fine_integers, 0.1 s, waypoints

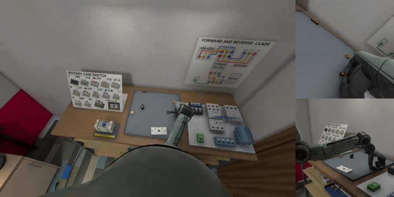R 641 -105 -12, 0 0 -100, 100 2 0, 0, tips 22 42 128, 25 69 130, 8 52 88, -13 49 78. Base. Camera 103 15 833, 60 13 -79, 21 -98 0
64138,-10541,-1170,21956,22412,-18,0,2231,4171,12830,2463,6875,13025,796,5229,8779,-1350,4860,7772,0,0,0

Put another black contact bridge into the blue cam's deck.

64138,-10543,-1167,21954,22412,-17,5,2231,4535,12664,2478,6503,12844,796,5229,8379,-1350,4860,7372,77,-3,-2
